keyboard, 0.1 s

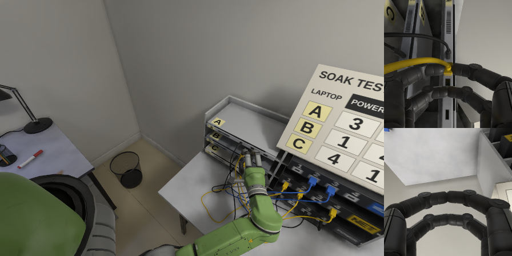R 687 400 65, 36 88 30, -64 0 77, 0, tips 18 -6 130, 18 5 131, -18 5 130, -18 -5 131. L 214 511 429, 3 -1 100, 0 -100 -1, 7, tips 18 11 131, 18 -12 130, -18 -6 130, -18 5 130. Base. Head 25 41. Camera 1536, 0 66 75, 100 0 0

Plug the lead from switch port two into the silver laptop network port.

L> d2 r1 w2 x7
